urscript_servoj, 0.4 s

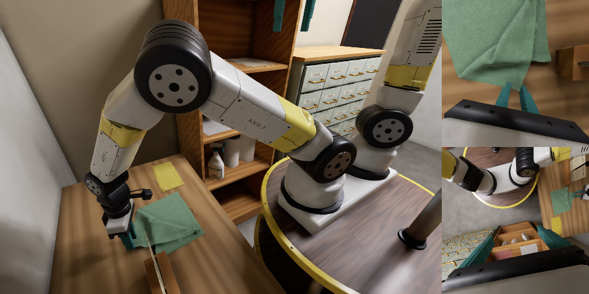R joints -39 1 6 80 -7 106 43, 355 30 1359, 0 0 -100, 0 100 0, 110. L joints 79 43 21 101 -34 34 35, 315 632 776, 0 0 -100, -95 32 0, 24. Camera -147 581 1363, 73 -44 -53, -51 -86 1
servoj([-0.6723, 0.0098, 0.1002, 1.3879, -0.1207, 1.8506, 0.7450]) # right
rq_move(0) # right
servoj([1.3824, 0.7494, 0.3691, 1.7621, -0.5967, 0.5942, 0.6030]) # left
rq_move(199) # left

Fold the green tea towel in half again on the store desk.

servoj([1.3730, 0.7719, 0.3523, 1.7554, -0.6056, 0.5745, 0.6082]) # left
